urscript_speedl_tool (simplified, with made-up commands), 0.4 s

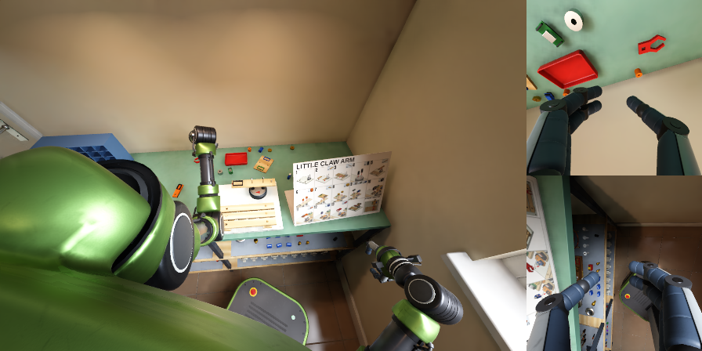R 385 673 138, 13 97 22, 21 19 -96, 41, tips 0 -30 145, 12 28 147, -12 29 147. L -282 630 680, 6 85 52, -93 -14 33, 34, tips 0 26 145, 12 -25 146, -12 -25 147. Base. Camera 1577, 0 79 61, 100 0 0

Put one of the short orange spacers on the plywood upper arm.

right: speedl(in_tool([-0.001, -0.001, 0.000, 0.00, 0.00, 0.00]), a=5)
right: rq_move(171)
right: set_thumb([0.000, 0.000, 0.000])
right: set_index([0.000, 0.000, 0.000])
right: set_middle([0.000, 0.000, 0.000])
left: speedl(in_tool([-0.045, 0.136, 0.174, 0.08, 0.31, -0.32]), a=5)
left: rq_move(185)
left: set_thumb([0.000, 0.000, 0.000])
left: set_index([0.000, 0.000, 0.000])
left: set_middle([0.000, 0.000, 0.000])
set_base([0.000, 0.000, 0.000])
